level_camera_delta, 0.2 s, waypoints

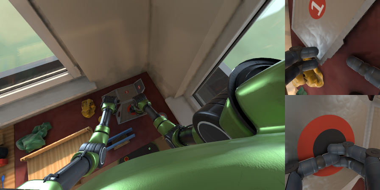R -72 966 373, -37 86 35, -43 -49 76, 0, tips 0 2 124, 12 1 128, -12 5 127. L -290 945 377, -53 77 36, 54 64 -55, 44, tips 0 31 129, 12 -30 130, -12 -30 131. Base. Camera 968, 0 89 46, 100 0 0

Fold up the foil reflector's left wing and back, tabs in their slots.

R502513498502499503500t500510492i500491494m500486494 L490502526500500500501t500499500i500500500m500500500 B500500500
